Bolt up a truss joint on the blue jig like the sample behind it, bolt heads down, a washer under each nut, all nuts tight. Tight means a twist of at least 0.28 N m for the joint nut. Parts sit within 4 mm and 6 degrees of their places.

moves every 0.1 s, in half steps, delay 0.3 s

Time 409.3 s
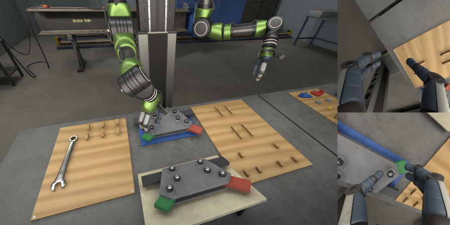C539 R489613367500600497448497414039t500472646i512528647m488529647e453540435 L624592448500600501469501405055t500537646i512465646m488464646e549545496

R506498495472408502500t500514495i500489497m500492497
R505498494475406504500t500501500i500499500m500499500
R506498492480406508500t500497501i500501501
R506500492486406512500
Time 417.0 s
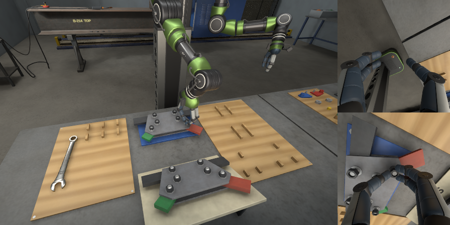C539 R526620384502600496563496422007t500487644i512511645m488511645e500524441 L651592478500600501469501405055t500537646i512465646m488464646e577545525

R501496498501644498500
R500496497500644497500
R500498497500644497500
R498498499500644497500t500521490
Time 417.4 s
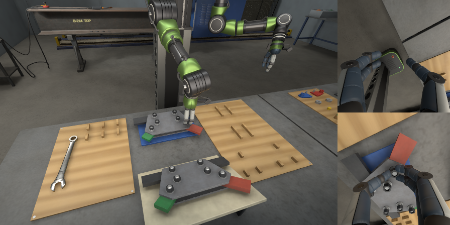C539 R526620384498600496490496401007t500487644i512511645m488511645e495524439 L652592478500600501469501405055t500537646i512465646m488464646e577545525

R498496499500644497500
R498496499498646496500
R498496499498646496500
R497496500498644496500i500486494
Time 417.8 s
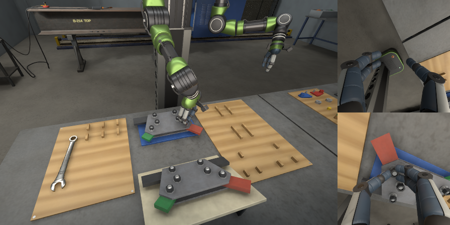C539 R526620384495600499417495444007t500487644i512511645m488511645e486534451 L652592478500600501469501405055t500537646i512465646m488464646e577545525

R497496500498644496500
R497496500497640498500t500520490m500487494
R497496500497634498500
R499496502495600496500i500487494
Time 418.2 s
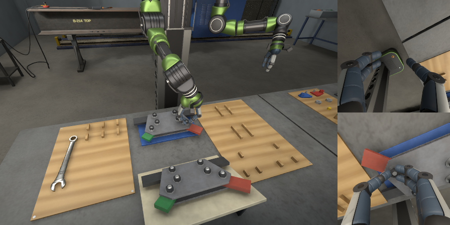C539 R526620383495600502402495519007t500487644i512511645m488511645e482540464 L652593478500600501469501405055t500537646i512465646m488464646e577545525

R499496502495560496500
R499496502
hold
R499496502497504500500
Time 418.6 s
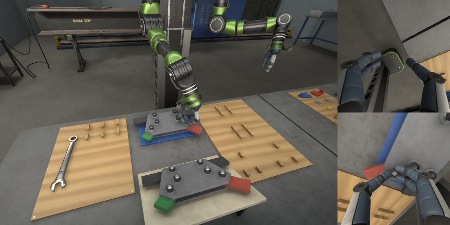C539 R526620383498600504429496571007t500487644i512511645m488511645e481542471 L652593478500600501469501405055t500537646i512465646m488464646e577545525

hold
hold
hold
R499494502500498500500t500517492i500488495m500489495
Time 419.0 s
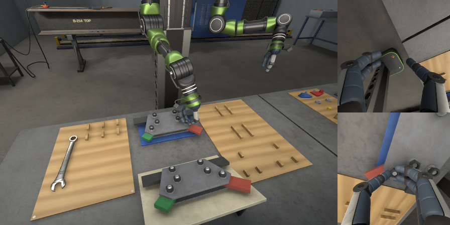C539 R526620383498600503433497574007t500487644i512511645m488511645e481542471 L651592478500600501469501405055t500537646i512465646m488464646e577545525

R499490502500490500500t500507497i500495498m500495498
R498490503500458500500t500499500i500501500m500501500
R498492503500420500500t500498500i500502500m500502500
R498494503500388500500t500498500i500503500m500503500
R497496500500370497500t500498500i500503500m500504500
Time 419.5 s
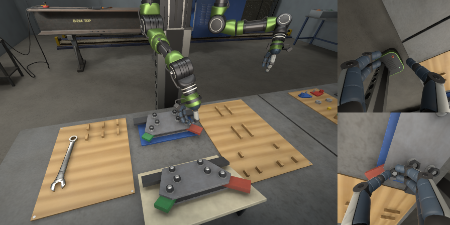C539 R526620383498600503432497573008t500486644i512512645m488511645e481542471 L651592478500600501469501405055t500537646i512465646m488464646e577545525

R500498500500362497500t500495500i500506500m500507500
R500498500501358496500t500494500i500506500m500507501
R502498501501356498500t500494501i500505501
R500496503501356498500t500498501i500503501m500503501
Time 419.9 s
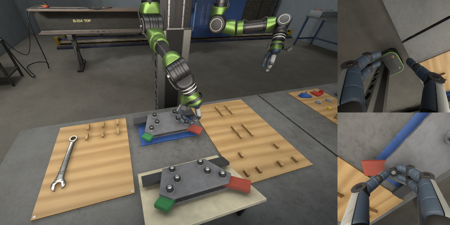C539 R526619384496600501403495522017t500481645i512516646m488515645e482540464 L651592478500600501469501405055t500537646i512465646m488464646e577545525

R500496503501356498500
R498496503503356500500t500502500
R499496502503356500500t500501500i500501500
R499496502503356500500
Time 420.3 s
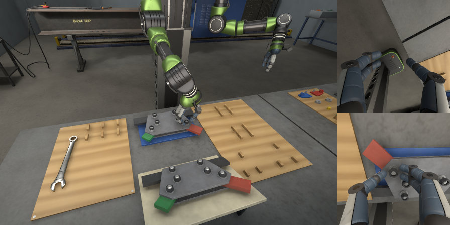C539 R526619384496600498416496447028t500475645i512521646m488521646e486534451 L651592478500600501469501405055t500537646i512465646m488464646e577545525

R500496503504358501500
R499496504503358502500
R499494504502356501500
R498496506502356501500
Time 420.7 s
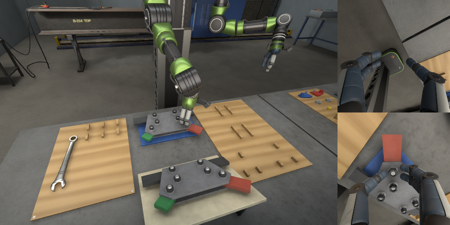C539 R526619383499600496478496402028t500477645i512522647m488521646e493526440 L651592478500600501469501405055t500537646i512465646m488464646e577545525

R496496505500356503500
R498496503500356503500
R498496503499356502500
R496498502499358502500
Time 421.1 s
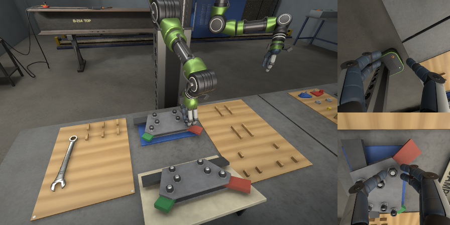C539 R526619383502600497545496411028t500477645i512522647m488521646e498523438 L652593478500600501469501405055t500537646i512465646m488464646e577545525

R496498502499358502500
R496498502499358502500
R496498502499356502500
R497498500499356502500
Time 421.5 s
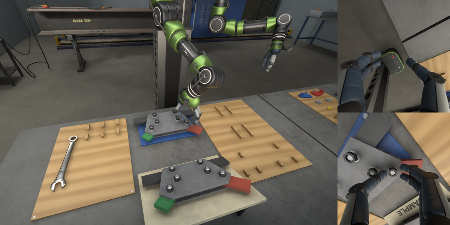C539 R526619383504600499597496478028t500477645i512522647m488521646e499530450 L652593478500600501469501405055t500537646i512465646m488464646e577545525

R497498500497356500500
R497498500497358500500
R496498502497382500500
R497498500496412499500
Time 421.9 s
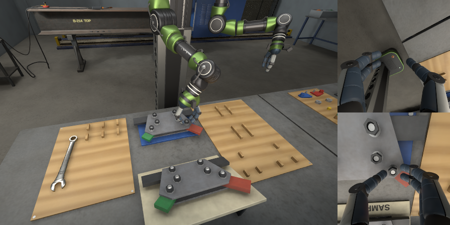C539 R526619383503600503585496553028t500477645i512522647m488521646e492537461 L652592478500600501469501405055t500537646i512465646m488464646e577545525

R497500500496446499500
hold
hold
hold
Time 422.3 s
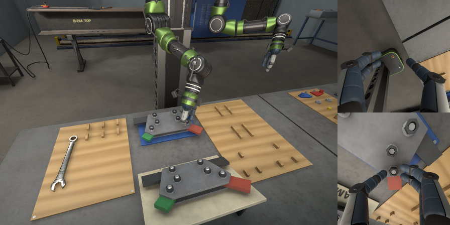C539 R526619383501600504542496591028t500477645i512522647m488521646e488540468 L651592478500600501469501405055t500537646i512465646m488464646e577545525

hold
hold
R496500502500484500500t500505500i500495500m500496500
R494502501500472500500
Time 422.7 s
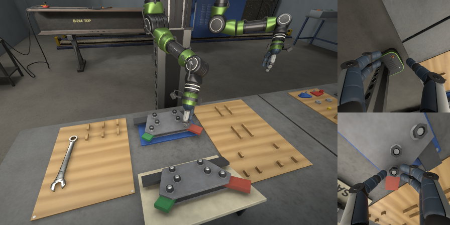C539 R526619383501600503531497595028t500477645i512522647m488521646e486541469 L652592478500600501469501405055t500537646i512465646m488464646e577545525

R494502501500478500500t500505500i500495500m500496500
R496502502500500500500t500505500i500495500m500496500
R498502503501548498500i500496500m500496500
R498502503501592498500t500510496i500492497m500492498
R498500503500626500500t500522489i500484493m500484493
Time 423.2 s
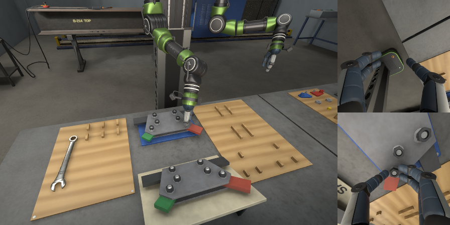C539 R525619383501600503521497598018t500482645i512517647m488517646e485541470 L651592478500600501469501405055t500537646i512465646m488464646e577545525

R498500503499642502500t500526486i500481491m500482492
R498498503499648502500m500483492
R498498503500650503500m500482492
R499496502500650503500i500485494
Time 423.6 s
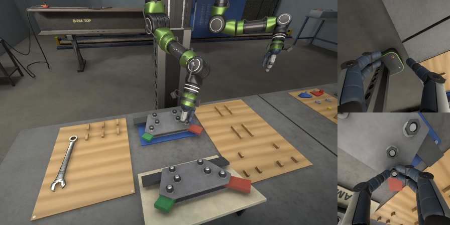C539 R525620383503600503563496577008t500486644i512511645m488512645e490539464 L651592478500600501469501405055t500537646i512465646m488464646e577545525

R499496502500650503500
R499496502502650501500
R499496502502650501500
R500496500503650500500
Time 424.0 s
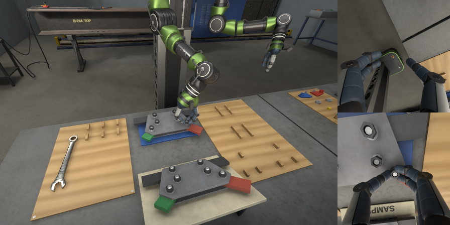C539 R525620384505600499600496507007t500487643i512510645m488512645e498531452 L651592478500600501469501405055t500537646i512465646m488464646e577545525

R500496500503650500500t500522489i500486494m500483493
R498496499503650500500
R498496499503650500500
R498496499503650500500
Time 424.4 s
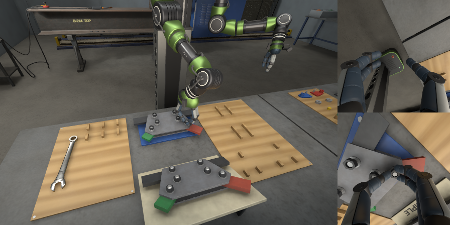C539 R525620384503600496574495432007t500487643i512510645m488512645e499524441 L652592478500600501469501405055t500537646i512465646m488464646e577545525

R498498499501652498500t500521490i500487495m500484493
R496498499501652498500i500488495
R496498499500652497500t500520491m500485493
R496498499501652496500i500489495
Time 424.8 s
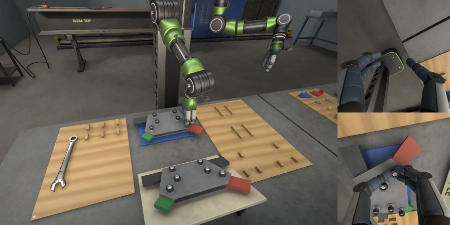C539 R526620384499600496502496400007t500487644i512510645m488512645e494525440 L652593478500600501469501405055t500537646i512465646m488464646e577545525

R496498499501652496500t500519491
R494498501501652496500i500490496m500486494
R494498501500650497500t500518492m500487494
R494498501498650499500
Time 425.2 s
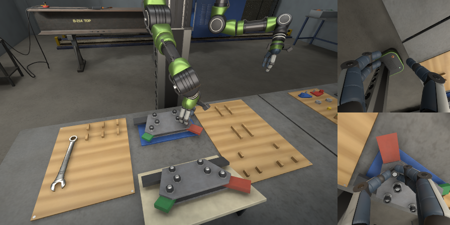C539 R526620384496600497428495431007t500486644i512510645m488512645e487533450 L652593478500600501469501405055t500537646i512465646m488464646e577545525

R494498501497650498500
R495498504497646498500
R495498504495638496500
R496498502495606496500t500518492i500492496
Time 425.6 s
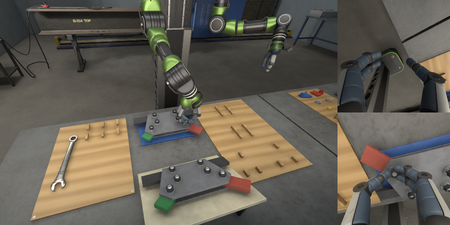C539 R526620383495600501400495495007t500486644i512510645m488512645e483538460 L652593478500600501469501405055t500537646i512465646m488464646e577545525

R496498502495564496500
R496498502497530498500t500517493i500492497m500488495
hold
hold
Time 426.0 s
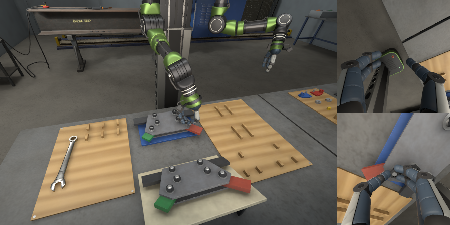C539 R526620383497600504423495564007t500486644i512509645m488512645e481542470 L652593478500600501469501405055t500537646i512465646m488464646e577545525

Ri500493497
Rt500515494m500490496
R496494502t500507498i500497499m500495498
R496490502500496500500t500499500i500501500m500501500
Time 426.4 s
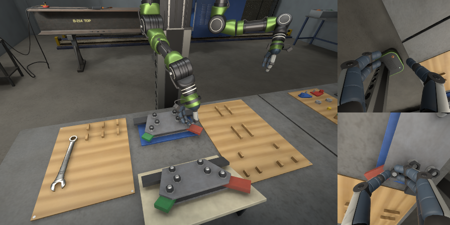C539 R526620383498600503432497574008t500486644i512510645m488512645e481542471 L652593478500600501469501405055t500537646i512465646m488464646e577545525

R496490502500468500500t500498500i500502500m500502500
R498492503500430500500t500498499i500503500m500503500
R498494503500396500500t500498499i500504500m500503500
R499496502500374500500t500495499i500508500m500506500
R502498501500362497500t500495500i500508501m500506501
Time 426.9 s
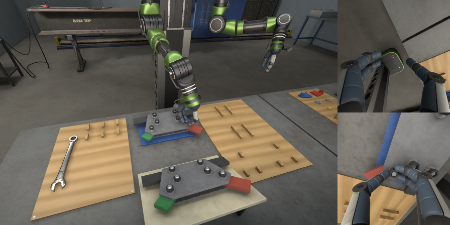C539 R526620383498600503430496571012t500483645i512511645m488514646e481542471 L651592478500600501469501405055t500537646i512465646m488464646e577545525

R502498501500358497500t500495501
R499498502500356497500t500498501i500504501m500506502
R499498502502356497500t500501501m500506502
R499496502502356497500
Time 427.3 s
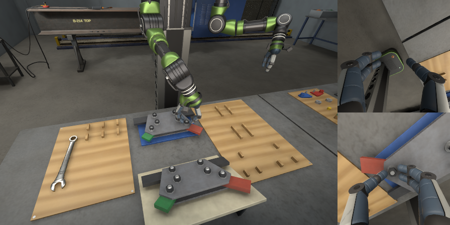C539 R525619384495600501402495517023t500477644i512518646m488517645e482540465 L651592478500600501469501405055t500537646i512465646m488464646e577545525

R499496502501358498500m500501500
R500496503503358500500m500499499
R500496503503358500500
R500496503502356501500
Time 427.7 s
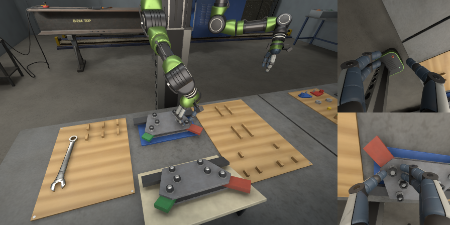C539 R525619384496600497418495443029t500476646i512522646m488523647e486535452 L651592478500600501469501405055t500537646i512465646m488464646e577545525

R498496503502356501500
R499496504502356501500
R498494503502356501500
R498494503500356503500
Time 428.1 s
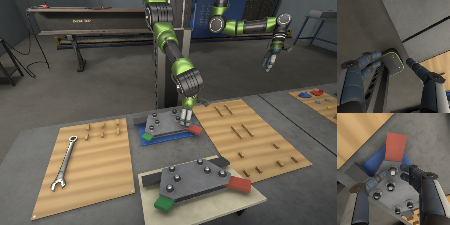C539 R525619383500600495492495400028t500477646i512522646m488522646e494525440 L651592478500600501469501405055t500537646i512465646m488464646e577545525

R498496503500358503500
R498498503500358503500
R498498503500358503500
R495500504500356503500t500499500
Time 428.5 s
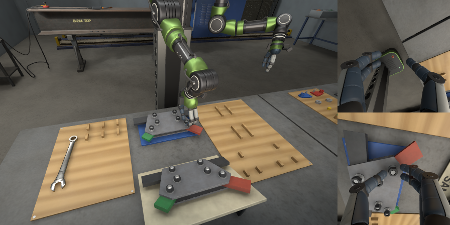C539 R525619383503600497565496424027t500477646i512522646m488522646e499525442 L652592478500600501469501405055t500537646i512465646m488464646e577545525

R496498502499356502500
R496498502499356502500
R496498502499356502500
R496498502497356500500
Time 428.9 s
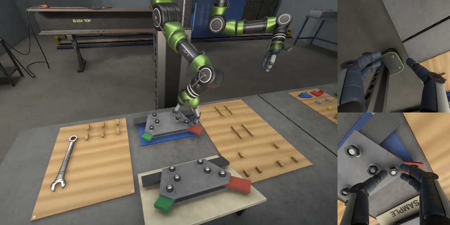C539 R526619383504600500598496482027t500477646i512522646m488522646e499529449 L652593478500600501469501405055t500537646i512465646m488464646e577545525

R496498502497356500500
R496500502497374500500
R497502500496402499500
R498502499496436499500
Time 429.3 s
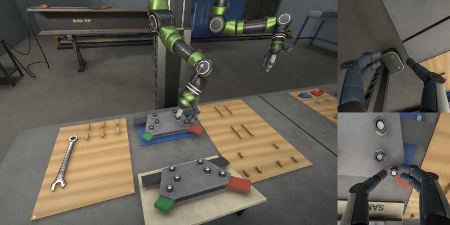C539 R525619383503600503582496557028t500477646i512522646m488522646e493537461 L652592478500600501469501405055t500537646i512465646m488464646e577545525

hold
hold
hold
hold
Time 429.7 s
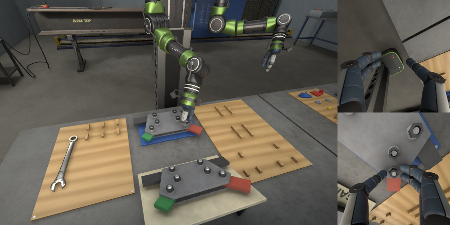C539 R525619383501600503534497594028t500477646i512522646m488522646e486541469 L651592478500600501469501405055t500537646i512465646m488464646e577545525

hold
R499500502501484498500t500505500i500496500m500497500
R500502500501472498500t500506500i500495500m500496500
R500502500500478500500t500506500i500495500m500496500
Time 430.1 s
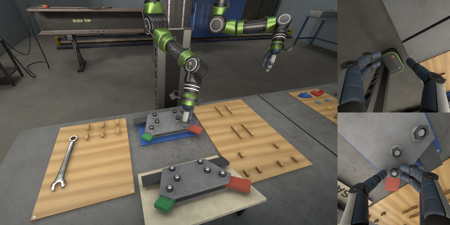C539 R525620383501600503530497595028t500477646i512522646m488522646e486541470 L652592478500600501469501405055t500537646i512465646m488464646e577545525

R500502500500500500500t500505500i500495500m500496500
R502500501500548500500i500496500m500496500
R500500503500592500500i500499500m500501500
R499500502500626500500t500508497i500496498m500496499
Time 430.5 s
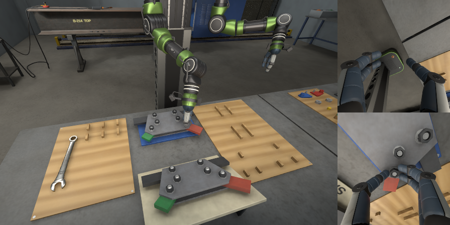C539 R525620383501600503520497598018t500483646i512517647m488518646e485541470 L651592478500600501469501405055t500537646i512465646m488464646e577545525

R498500503500642500500t500515493i500490496m500491497
R498500503499648502500t500520490i500487494m500487495
R496498505500648503500i500487495
R498498506500650503500t500519491i500485494m500492496
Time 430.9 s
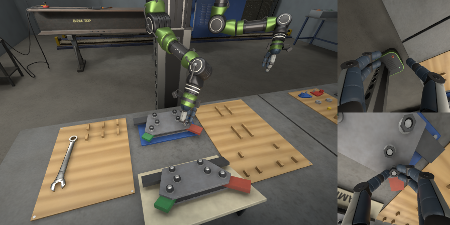C539 R526620383504600503570495571011t500485645i512514646m488513645e491538463 L651592478500600501469501405055t500537646i512465646m488464646e577545525

R499496504502650501500t500521490i500483493m500490496
R501496506502650501500t500522489i500482492
R501496506502650501500m500489495
R502496504503650500500
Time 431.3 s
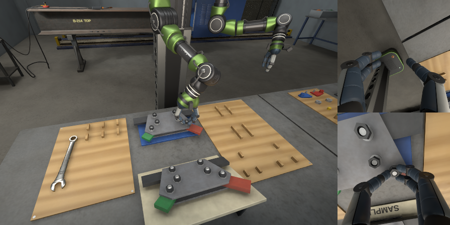C539 R525621383505600499600496507009t500486644i512514646m488510644e496533454 L651592478500600501469501405055t500537646i512465646m488464646e577545525

R502496504503650500500m500490496
R503496502503650500500
R503496502503650500500
R504496501501650498500
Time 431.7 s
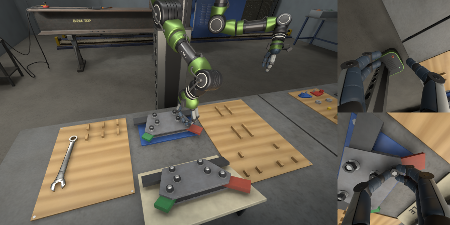C539 R525621384502600496566496425008t500486644i512514646m488510644e500523440 L651592478500600501469501405055t500537646i512465646m488464646e577545525

R503496500501650496500t500521490i500482493
R504496498501650496500
R502496497500652497500
R502498497500652497500t500519491i500483493m500492496
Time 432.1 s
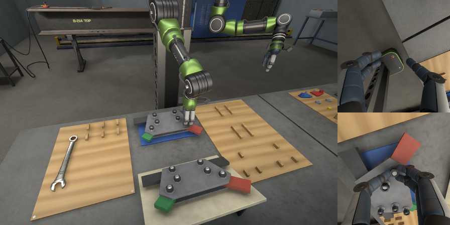C539 R525621384498600496501496400008t500486644i512514646m488510644e496523438 L651592478500600501469501405055t500537646i512465646m488464646e577545525

R501498496498652496500t500518492i500484494m500492497
R501498496498652496500
R499498494497652498500i500484493
R499498494497652498500
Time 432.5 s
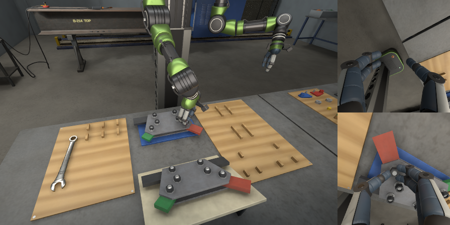C539 R526621384495600498428496431008t500486644i512514646m488510644e489531447 L652592478500600501469501405055t500537646i512465646m488464646e577545525

R498498496495650496500
R496498495495646496500t500516493i500485494m500493497
R495498496494638498500
R495496496495606496500
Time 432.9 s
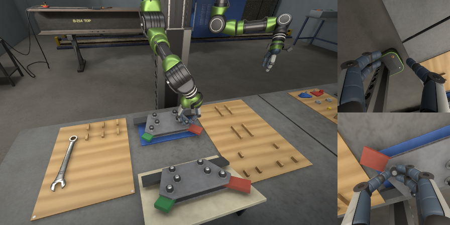C539 R526621384495600502400495505008t500486644i512514646m488510645e483538460 L652593478500600501469501405055t500537646i512465646m488464646e577545525

R497496498494564498500t500517493
hold
hold
R496498499t500516493i500487494m500494497
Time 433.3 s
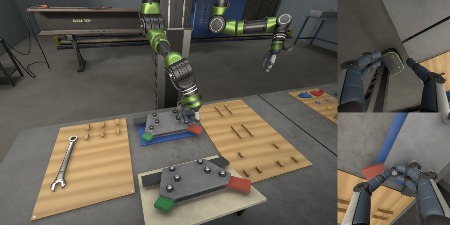C539 R526620383498600504429496570009t500486644i512514646m488510645e481542470 L652593478500600501469501405055t500537646i512465646m488464646e577545525

Rt500515494i500488495
Rt500513495i500489496m500495498
R496494499498500499500t500506498i500495498m500498499
R496490499498496499500t500499500i500501500m500501500
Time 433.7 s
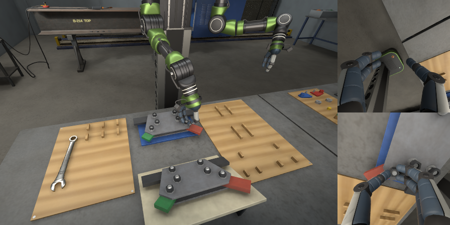C539 R526620383498600503432496573009t500486645i512514646m488510645e481542471 L652593478500600501469501405055t500537646i512465646m488464646e577545525

R496488499498470499500t500498500i500502500m500502500
R496490499498432499500t500498500i500503500m500503500
R497494500498396499500t500497500i500504500m500503500
R499496502498374499500t500495500i500505500m500507501
R500496500500362497500t500494499i500504500m500507501
